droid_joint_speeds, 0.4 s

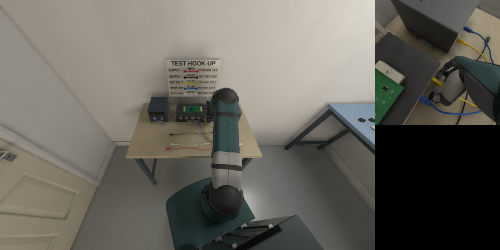R joints 25 58 85 19 92, 650 -242 43, 49 43 -76, -20 -79 -58, 10, tips 16 28 107, 19 62 108, 7 45 64. Torso joints 742. Base. Head -20 50. Camera 13 147 840, 61 -22 -76, -34 -94 0

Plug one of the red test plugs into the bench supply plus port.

[0.03, -0.06, 0.05, 0.01, 0.00, 0.87, 0.002, 0.007, -0.001, -0.003, -0.004, -0.002, 0.000, -0.003, 0.016, 0.000, -0.001, 0.000, 0.000, 0.00, 0.00]
